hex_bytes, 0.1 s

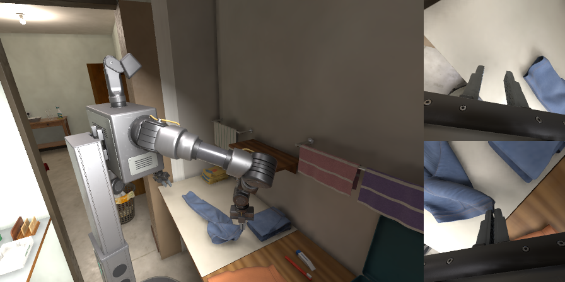R 119 753 845, 6 99 16, 98 -3 -20, 3. L -362 792 1341, 35 90 26, 90 -24 -37, 35. Base. Camera 874, -2 33 94, 100 5 0

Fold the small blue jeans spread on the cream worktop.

8318378207EE806829F53800800800800800800ADD800800800
